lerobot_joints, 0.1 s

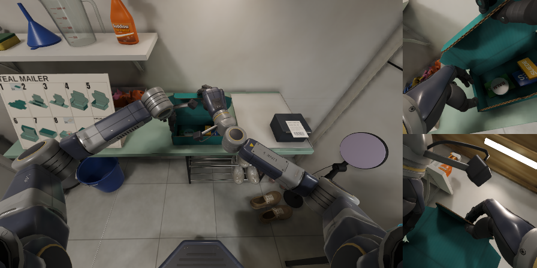R joints 33 48 -81 93 -47 -33 90, 634 -3 185, 83 32 -45, 42 15 89, 0, tips 16 41 123, 24 57 126, 7 56 127, -10 42 57, -22 41 52. L joints 31 71 -79 90 38 -83 63, 581 123 75, 0 -1 -100, -99 -15 0, 35, tips 15 -21 124, 24 -71 125, 6 -70 125, -10 -40 66, -22 -39 60. Torso joints 450. Base. Head 0 49. Camera 109 -1 558, 66 0 -75, 0 -100 0
{"right_j1.pos": 32.7, "right_j2.pos": 48.5, "right_j3.pos": -81.2, "right_j4.pos": 93.3, "right_j5.pos": -47.2, "right_j6.pos": -32.7, "right_j7.pos": 90.3, "right_grip.pos": 0, "right_thumb_x.pos": 15.7, "right_thumb_y.pos": 41.4, "right_thumb_z.pos": 122.9, "right_index_x.pos": 23.9, "right_index_y.pos": 56.6, "right_index_z.pos": 125.7, "right_middle_x.pos": 7.0, "right_middle_y.pos": 56.0, "right_middle_z.pos": 127.1, "right_ring_x.pos": -9.6, "right_ring_y.pos": 41.5, "right_ring_z.pos": 56.7, "right_little_x.pos": -21.6, "right_little_y.pos": 40.5, "right_little_z.pos": 52.5, "left_j1.pos": 31.2, "left_j2.pos": 71.5, "left_j3.pos": -78.7, "left_j4.pos": 89.8, "left_j5.pos": 38.3, "left_j6.pos": -83.0, "left_j7.pos": 62.6, "left_grip.pos": 36, "left_thumb_x.pos": 14.9, "left_thumb_y.pos": -20.7, "left_thumb_z.pos": 124.3, "left_index_x.pos": 23.6, "left_index_y.pos": -70.8, "left_index_z.pos": 125.3, "left_middle_x.pos": 6.2, "left_middle_y.pos": -70.0, "left_middle_z.pos": 125.1, "left_ring_x.pos": -9.8, "left_ring_y.pos": -39.8, "left_ring_z.pos": 66.3, "left_little_x.pos": -21.5, "left_little_y.pos": -39.3, "left_little_z.pos": 59.9, "t1.pos": 449.5, "forward.pos": 0.0, "left.pos": 0.0, "turn_left.pos": 0.0, "pan.pos": 0.0, "tilt.pos": 48.8}

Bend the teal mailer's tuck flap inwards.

{"right_j1.pos": 29.3, "right_j2.pos": 57.1, "right_j3.pos": -81.6, "right_j4.pos": 96.4, "right_j5.pos": -26.7, "right_j6.pos": -44.9, "right_j7.pos": 78.7, "right_grip.pos": 0, "right_thumb_x.pos": 16.9, "right_thumb_y.pos": 51.3, "right_thumb_z.pos": 118.6, "right_index_x.pos": 22.1, "right_index_y.pos": 48.3, "right_index_z.pos": 122.8, "right_middle_x.pos": 6.0, "right_middle_y.pos": 48.1, "right_middle_z.pos": 123.2, "right_ring_x.pos": -10.6, "right_ring_y.pos": 42.4, "right_ring_z.pos": 56.1, "right_little_x.pos": -21.3, "right_little_y.pos": 40.7, "right_little_z.pos": 51.8, "left_j1.pos": 31.4, "left_j2.pos": 70.8, "left_j3.pos": -79.6, "left_j4.pos": 89.9, "left_j5.pos": 37.6, "left_j6.pos": -82.7, "left_j7.pos": 63.0, "left_grip.pos": 44, "left_thumb_x.pos": 13.8, "left_thumb_y.pos": -13.9, "left_thumb_z.pos": 125.1, "left_index_x.pos": 24.6, "left_index_y.pos": -72.8, "left_index_z.pos": 126.3, "left_middle_x.pos": 6.2, "left_middle_y.pos": -69.6, "left_middle_z.pos": 125.4, "left_ring_x.pos": -9.9, "left_ring_y.pos": -40.0, "left_ring_z.pos": 65.6, "left_little_x.pos": -21.3, "left_little_y.pos": -39.3, "left_little_z.pos": 60.1, "t1.pos": 449.1, "forward.pos": 0.0, "left.pos": 0.0, "turn_left.pos": 0.0, "pan.pos": 0.0, "tilt.pos": 48.7}
